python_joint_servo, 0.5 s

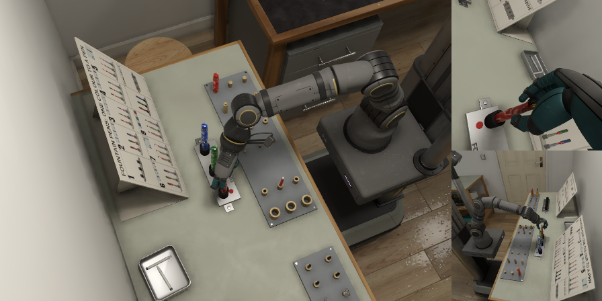R joints -10 19 -17 85 37 54 -58, 559 46 965, -2 0 -100, 80 59 -1, 21, tips 12 23 104, 18 56 105, 3 57 105. Torso joints 435. Base. Camera 776 476 2148, -19 -39 -90, -92 38 3
arm.servo_j([-0.174, 0.337, -0.300, 1.480, 0.643, 0.935, -1.004])
arm.gripper.move(0.021)
arm.move_thumb(0.012, 0.023, 0.104)
arm.move_index(0.018, 0.056, 0.105)
arm.move_middle(0.003, 0.057, 0.105)
torso.move(0.435)
base.move(0.000, 0.000, 0.000)

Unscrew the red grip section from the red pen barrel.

arm.servo_j([-0.760, 0.312, -0.689, 1.578, -0.191, 0.776, 0.671])
